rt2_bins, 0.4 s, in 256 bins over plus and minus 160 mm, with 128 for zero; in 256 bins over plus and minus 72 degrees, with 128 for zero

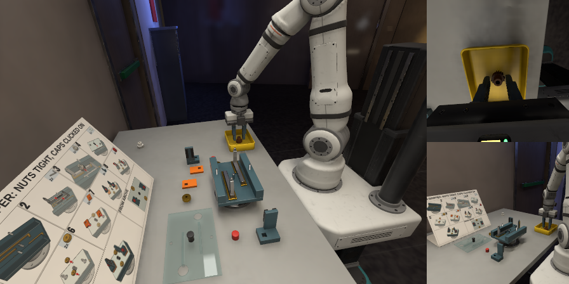R 283 -254 30, 0 1 -100, -100 1 0, 31. Base. Camera 481 508 474, -9 -86 -51, -99 14 -6

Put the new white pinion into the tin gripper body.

0 171 121 150 128 128 128 184 128 128 128
